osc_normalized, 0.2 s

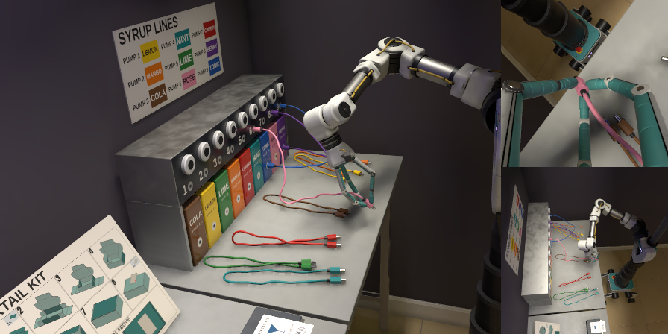R 400 -42 954, -47 4 -88, 88 12 -46, 11, tips 0 -17 197, 7 3 198, -9 5 198. Base. Camera 143 1255 1681, 40 -82 -41, -91 -39 -10

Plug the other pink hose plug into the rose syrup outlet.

[0.049, -0.165, 0.190, 0.165, -0.098, 0.368, 0.74, 0.000, 0.000, 0.000, 0.000, 0.000, 0.000, 0.000, 0.000, 0.000, 0.000, 0.000, 0.000]
